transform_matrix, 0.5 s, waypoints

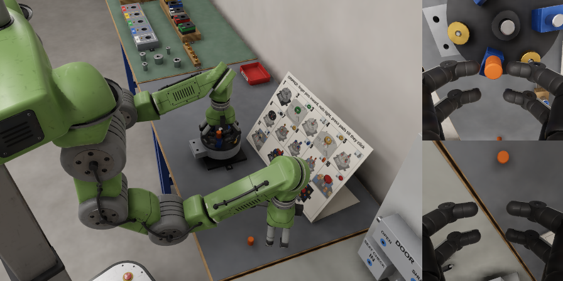R 425 -399 99, 0 0 -100, 76 65 0, 29, tips 18 -23 130, 18 23 131, -18 23 131, -18 -22 130. L 539 -35 118, 0 0 -100, 86 -51 0, 27, tips 19 22 131, 18 -22 131, -18 -21 131, -18 21 131. Base. Camera -75 -721 1012, 46 55 -70, 76 -65 -1
right matrix: -0.650 0.760 -0.003 0.425 0.760 0.650 0.001 -0.399 0.003 -0.001 -1.000 0.099; gripper: 0.029; thumb: 0.018 -0.023 0.130; index: 0.018 0.023 0.131; middle: -0.018 0.023 0.131; ring: -0.018 -0.022 0.130
left matrix: 0.512 0.859 -0.001 0.539 0.859 -0.512 0.002 -0.035 0.001 -0.002 -1.000 0.118; gripper: 0.027; thumb: 0.019 0.022 0.131; index: 0.018 -0.022 0.131; middle: -0.018 -0.021 0.131; ring: -0.018 0.021 0.131
base: 0.000 0.000 0.000

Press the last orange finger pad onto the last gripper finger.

right thumb: 0.018 -0.023 0.131; middle: -0.018 0.023 0.130; ring: -0.018 -0.022 0.131
left matrix: 0.512 0.859 -0.001 0.537 0.859 -0.512 0.001 -0.035 0.001 -0.002 -1.000 0.167; gripper: 0.026; thumb: 0.019 0.021 0.131; middle: -0.018 -0.022 0.131
